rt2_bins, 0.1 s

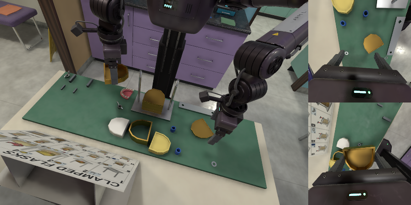R 472 -150 1084, 0 0 -100, -90 -45 0, 89. L 534 238 995, -1 0 -100, -100 7 1, 94. Base. Camera 873 47 1466, -63 -6 -77, -24 96 12

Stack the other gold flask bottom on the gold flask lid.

0 123 144 137 129 128 159 83 128 129 125 128 128 127 37 128 128 128
